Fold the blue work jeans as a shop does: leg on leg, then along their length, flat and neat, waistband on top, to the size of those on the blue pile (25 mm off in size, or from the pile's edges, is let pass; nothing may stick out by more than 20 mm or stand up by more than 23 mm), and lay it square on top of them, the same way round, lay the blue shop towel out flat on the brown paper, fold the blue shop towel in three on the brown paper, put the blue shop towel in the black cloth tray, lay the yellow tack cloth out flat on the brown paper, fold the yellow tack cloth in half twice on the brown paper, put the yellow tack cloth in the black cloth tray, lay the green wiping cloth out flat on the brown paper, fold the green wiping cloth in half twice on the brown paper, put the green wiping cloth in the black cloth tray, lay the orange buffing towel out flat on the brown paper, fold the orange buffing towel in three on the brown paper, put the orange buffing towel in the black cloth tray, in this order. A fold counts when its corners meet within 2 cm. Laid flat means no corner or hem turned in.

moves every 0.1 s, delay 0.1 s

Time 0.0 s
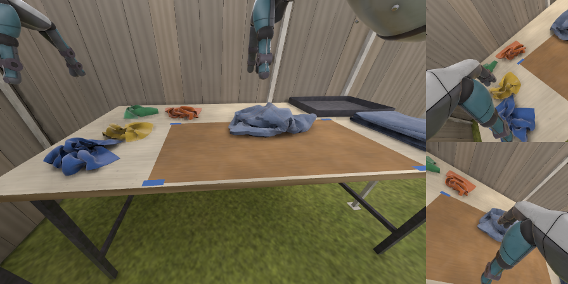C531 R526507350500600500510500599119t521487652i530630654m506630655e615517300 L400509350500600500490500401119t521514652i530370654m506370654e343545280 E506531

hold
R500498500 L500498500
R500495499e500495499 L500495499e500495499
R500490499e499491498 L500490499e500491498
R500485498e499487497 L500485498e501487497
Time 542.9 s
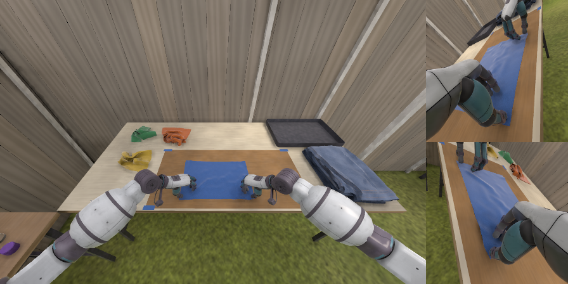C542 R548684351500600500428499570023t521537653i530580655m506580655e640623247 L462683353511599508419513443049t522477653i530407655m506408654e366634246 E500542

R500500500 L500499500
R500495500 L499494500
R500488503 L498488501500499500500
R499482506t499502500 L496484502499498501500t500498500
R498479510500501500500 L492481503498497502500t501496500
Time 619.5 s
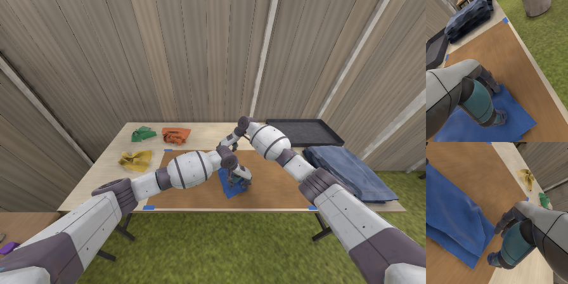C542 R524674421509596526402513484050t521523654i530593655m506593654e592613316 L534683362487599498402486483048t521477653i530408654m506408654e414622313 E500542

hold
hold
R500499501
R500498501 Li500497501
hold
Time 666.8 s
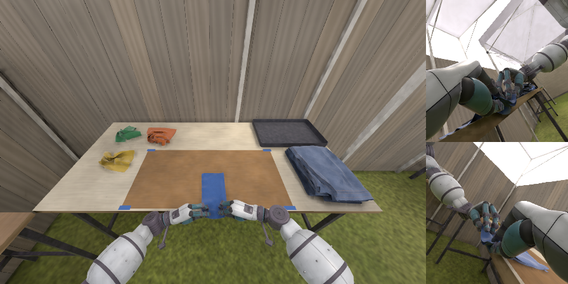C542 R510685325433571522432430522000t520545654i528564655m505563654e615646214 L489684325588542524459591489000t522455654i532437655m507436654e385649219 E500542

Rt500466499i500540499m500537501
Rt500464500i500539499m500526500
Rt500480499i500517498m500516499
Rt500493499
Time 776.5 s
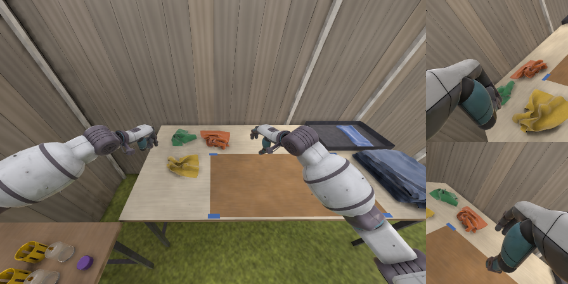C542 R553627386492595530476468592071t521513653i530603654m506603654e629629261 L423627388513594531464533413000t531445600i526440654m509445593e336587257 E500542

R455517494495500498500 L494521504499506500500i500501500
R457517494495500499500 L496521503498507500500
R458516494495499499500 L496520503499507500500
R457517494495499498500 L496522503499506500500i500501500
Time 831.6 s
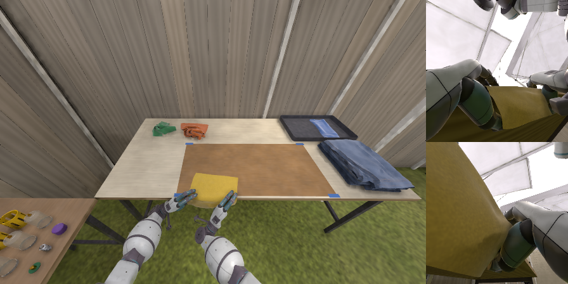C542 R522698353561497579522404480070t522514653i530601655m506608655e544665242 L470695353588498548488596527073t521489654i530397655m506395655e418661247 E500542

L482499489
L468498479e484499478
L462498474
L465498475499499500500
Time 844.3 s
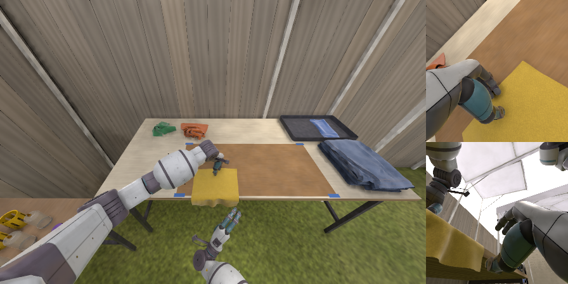C542 R523694327561498580522404480073t521511653i530605655m506605654e553666219 L505683389494598484466483408030t521467653i530416655m506417654e406627305 E500542

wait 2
Li500496501
hold
Li500497501
hold
R502500500499498500500
R505498499494494499500
R509497498490490498500 L499503500
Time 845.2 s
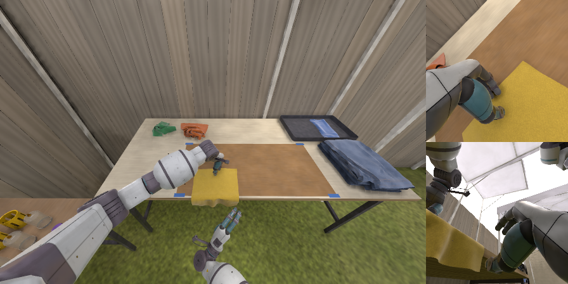C542 R524694327559499581522404483073t521511653i530605655m506605654e555666219 L505683389494599484466483408030t521467653i530417655m506417654e406627304 E500542

R510496498489488498500
R510495498489488498500 Li499497500
R510495498489488498500
R510495498490488498500
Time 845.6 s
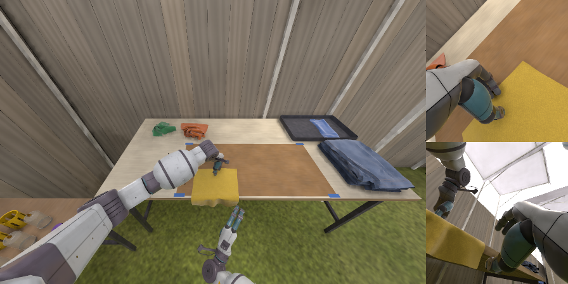C542 R527692327545512588521402503073t521511653i530605655m506605654e570663209 L505683389494598484466483408030t521467653i530417655m506417654e406627305 E500542

R510495499490488499500
R510495499489488499500 Li500497501
R510496499489487498500
R510496499489487498500
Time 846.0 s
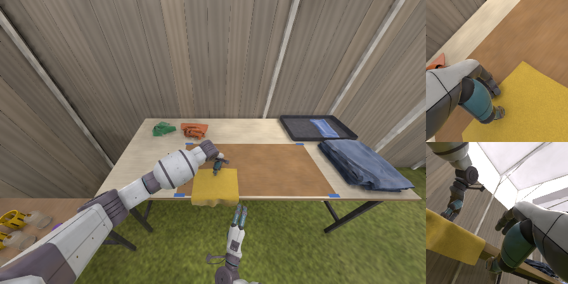C542 R531691326530527592517404523073t521511653i530605655m506605654e588657203 L505683389494598484466483408030t521467653i529417654m506417654e406627305 E500542

R511495500489488498500
R511495500489488498500
R510495500489488499500 Li501498501
R507496502489488499500
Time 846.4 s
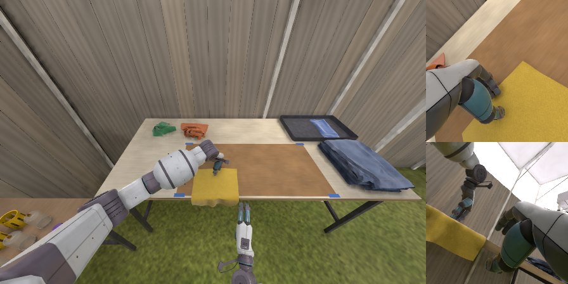C542 R535690326514542590508409541073t521511653i530605655m506605654e607649200 L505683389494598484466483408030t521467653i529417655m506417654e406627305 E500542

R502497508489489499500
R498498512488489499500
R496499514488489499500
R496499514488489499500 Li500497500
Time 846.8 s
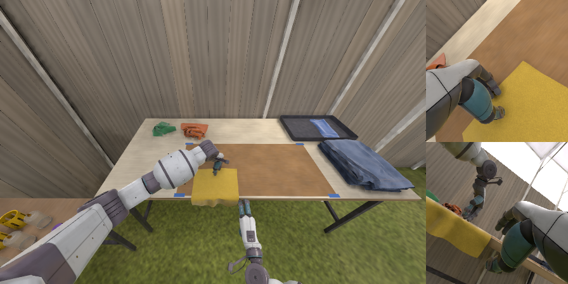C542 R534689329500557582498418557073t521511653i530605655m506605654e620641202 L505683389494599484466483408029t521467653i530417655m506417654e406627305 E500542

R496499514488489499500
R496499515488489500500
R496498515487489500500
R497498514489491499500 Li499498500
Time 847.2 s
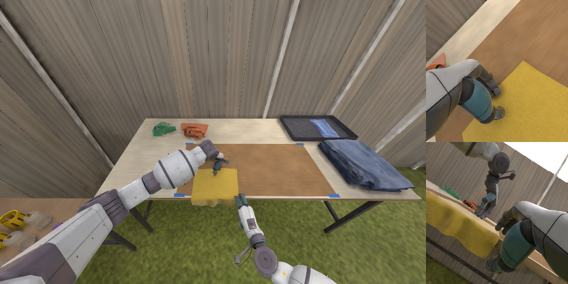C542 R532690335489571569487430570073t521511653i530605655m506605654e628637209 L505683389494598484466483408030t521467653i530417654m506417654e406627305 E500542

R498499508494495500500
R499500502
hold
Li500498501
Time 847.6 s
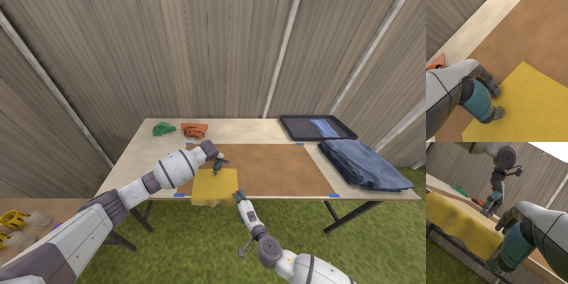C542 R531689337485577562482436575073t521511653i530605655m506605654e632634215 L505683389494598484466483408030t521467653i529417654m506417654e406627304 E500542

L499502502
L499502507
L498502511
L498502513
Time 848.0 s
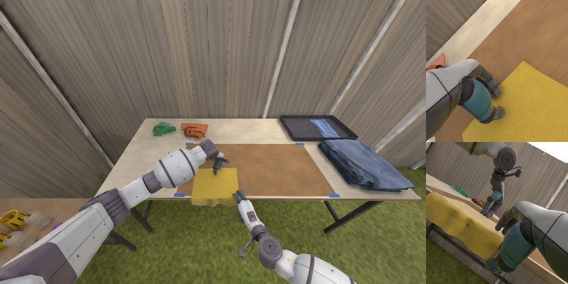C542 R531689337485577563482436574073t521511653i530605655m506605654e632634216 L505683390494598484466482408029t521467653i529418654m506417654e406627305 E500542

L499502513
L499502513i501496501
L500502513
L500502514e505494507
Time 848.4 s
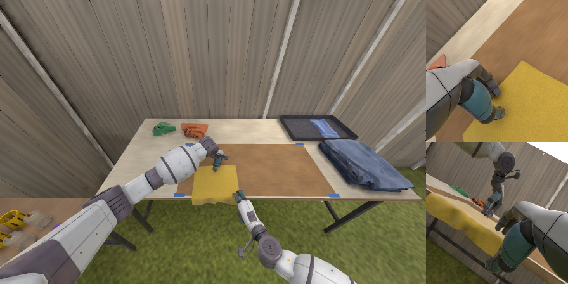C542 R531689337485576563482436574073t521511653i530605655m506605654e632634216 L504683396494598483466482408029t521467653i530419654m506417654e409626307 E500542

L499502514i500495502
L499503514
L499503511i500495501
L499503507
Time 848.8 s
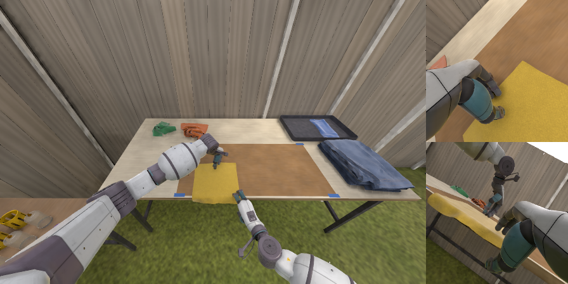C542 R531689338485576563482436574073t521511653i530605655m506605654e632634216 L505683402494598483466482408028t521467653i530420655m506417654e411624311 E500542

Li500492501
hold
Li499492502
Li499492502
hold
Li500491501
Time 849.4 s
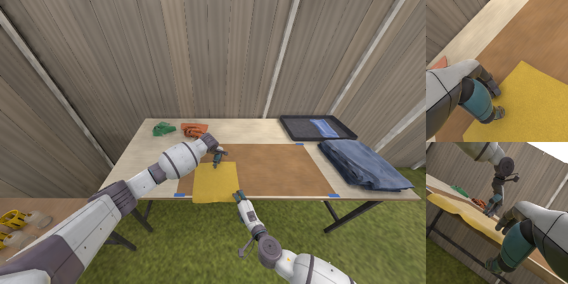C542 R531689338485576563482436574073t521511653i530605655m506605654e632634216 L505683403494598484465483408029t521467653i529418655m506417654e412623311 E500542

hold
L499503501
L499503502500502500500
L499503503500504500500
L498503503500505501500
L499503503500504501500
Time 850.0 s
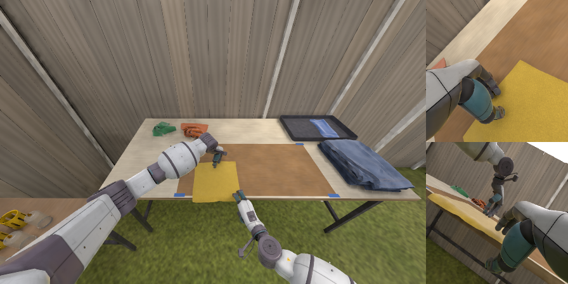C542 R531689338485576563482436574073t521511653i530605655m506605654e632634216 L504683403494599484462483409030t521467653i530417654m506417654e412623311 E500542

L499503502
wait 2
L499501500
L500499500
L500497500i501495501
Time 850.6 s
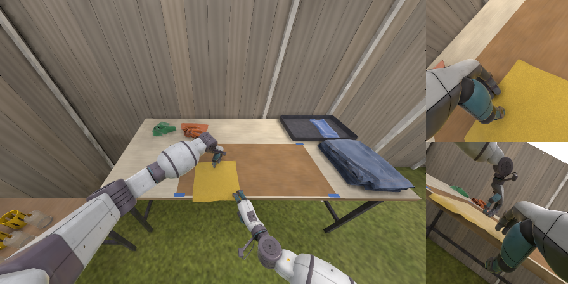C542 R531689338485577563482436574073t521511653i530605655m506605654e632634216 L504683404493599485459483410031t521467653i530415655m506417654e411622312 E500542

L500496500i501498501
L500497500i500504500
Li500506499
Li499506499
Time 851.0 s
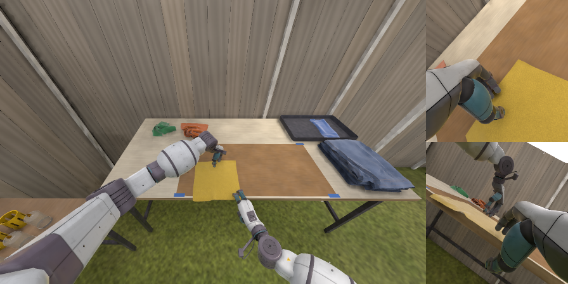C542 R531689338485576563482436574073t521511653i530605655m506605654e632634216 L504682404492599485459483410033t521467653i530411656m506417654e411622312 E500542

hold
hold
hold
L500500499
hold
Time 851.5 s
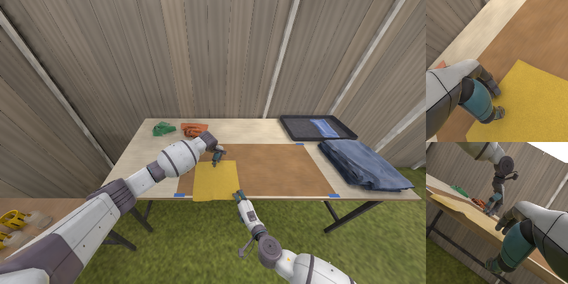C542 R531689338485576563482436574073t521511653i530605655m506605654e632634216 L504682404492598484459483410030t521467653i529417655m506417654e411622312 E500542

hold
hold
L494491485503499499500t500503500i500497500m500497500
L488482469506499497500t500507500i500494500m500493500
L483478463508499496500t500510500i500491500m500490500
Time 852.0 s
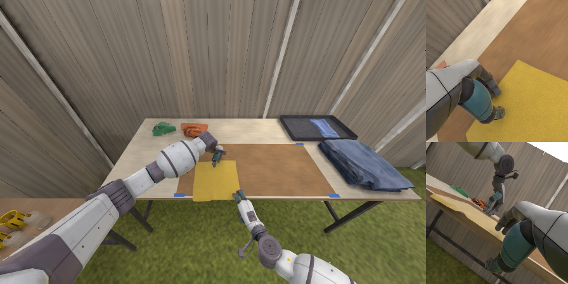C542 R531690337485577562482436575073t521511653i530605655m506605654e632634215 L503680401493599486460484410030t521467653i529416655m506416654e408623310 E500542

L483478463508498496500t500511500i500489500m500489500e461504473
L484481463508498497500t500511500i500489500m500489500
L484486464508498497500t500512500i500489500m500489500
L481495462510497496500t500510500i500491500m500491500
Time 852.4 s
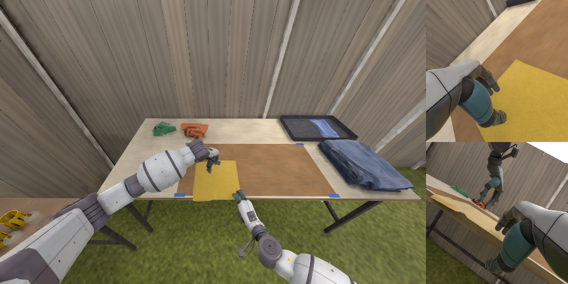C542 R531689338485576563482436574073t521511653i530605655m506605654e632634216 L497671386499600499462499408055t521479654i530404655m506404654e391625298 E500542

L478502461513497495500
L476505459514497495500
L477505459514497495500e467505445
L478506460514497495500
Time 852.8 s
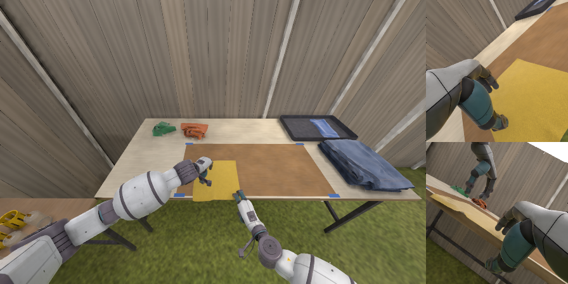C542 R531689337484577562482436574073t521511653i530605655m506605654e632633216 L488670370506598518466518408073t521489654i530396655m506395654e376630277 E500542

L479506461514497495500
L478507460514497496500
L479509462514497496500
L488521469514497496500e497510440
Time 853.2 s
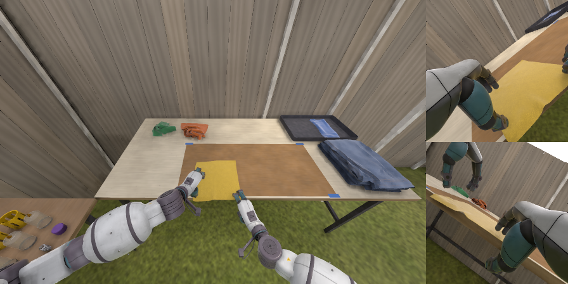C542 R531690337484577562482436575073t521511653i530605655m506605654e632633215 L478671354511592538473540412074t521489654i530395655m506395654e364631251 E500542

L497534476514497496500
L502541479514498496500
L503539480513498497500e527522447
L502526486508499499500
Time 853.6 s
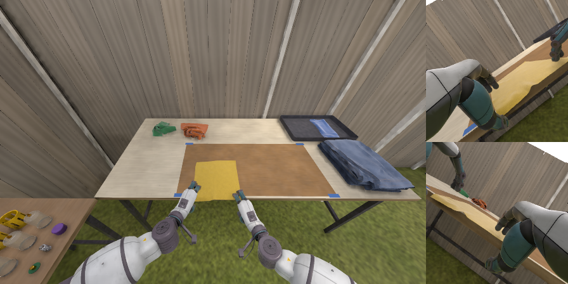C542 R531689337485577562482436575073t521511653i530605655m506605654e632633215 L476683343516581556479558421074t521489654i530395655m506395654e368638225 E500542

hold
hold
hold
R502500505 L499501502
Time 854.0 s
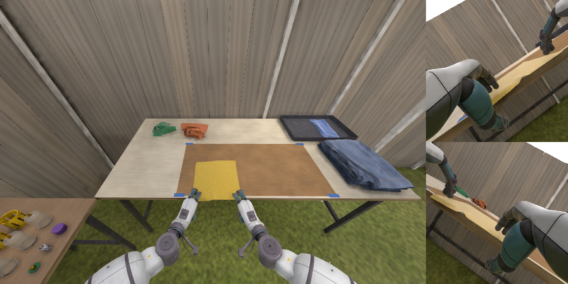C542 R531689338485576563482436574073t521511653i530605655m506605654e632634216 L476689340516577562480564426074t521489654i530395655m506395654e372641218 E500542

R503499509 L498500505
R503499512 L498499507
R503501512 L498500507
R502503508 L498503504
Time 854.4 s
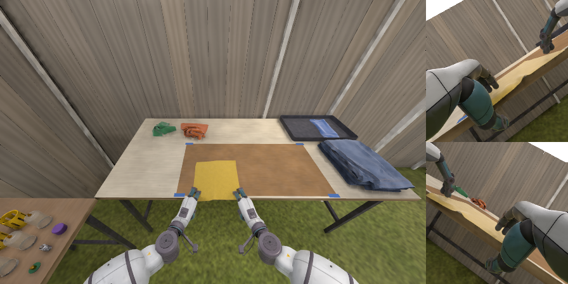C542 R532689341485576563482436574073t521511653i530605655m506605654e632634218 L475689342516577562480564426074t521489654i530395655m506395654e372641219 E500542

R501506502 L499507500
R500507499 L500508499
R500507500 L501507499
R500504501 L501504500
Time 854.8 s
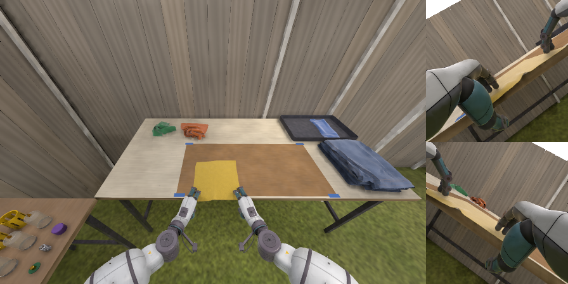C542 R532692343485577562482436575073t521511653i530605655m506605654e631635218 L475692343516577562480564426074t521489654i530395655m506395654e373641219 E500542

hold
hold
hold
R500500498 L500501499i501501499
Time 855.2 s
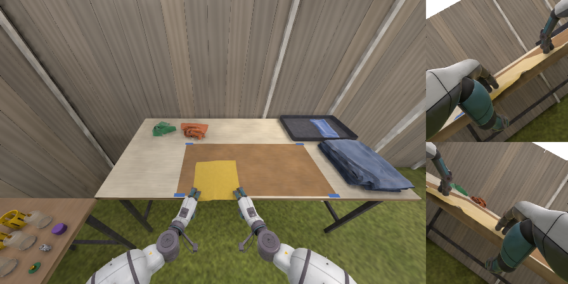C542 R532693343485576563482436574073t521511653i530605655m506605654e630635218 L475692343516577562480564426074t521489654i529395655m506395654e373642218 E500542

R500500496 L500501498
R500500496 L500501498
R500500496 L500500498i500501500m500501500
R500500496 L500500498
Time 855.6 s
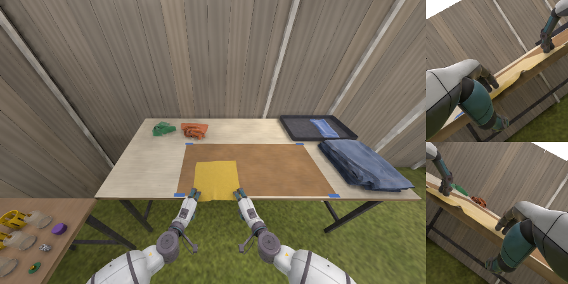C542 R532692342485576563482436574074t521511653i530605655m506605654e630635217 L475693342516577562480564426075t521489653i530395654m506394654e373642218 E500542

R500500496 L501500498
R500498497 L501498499
R500496499 L500496499m500502500
R500495500e505496505 L500495500m500501500
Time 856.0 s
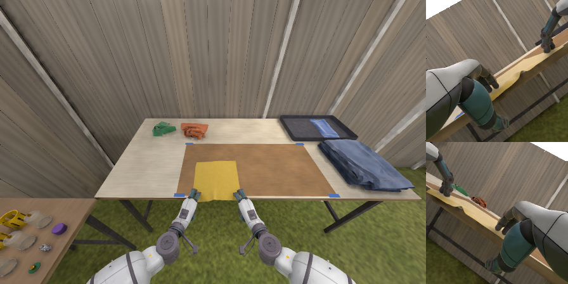C542 R532692340485577563482436574074t521511653i530605655m506605654e631635216 L475692341516577562480564426074t521489653i530395654m506395654e373642217 E500542

R500496500 L500496500
Lm500499500
R500499500
hold
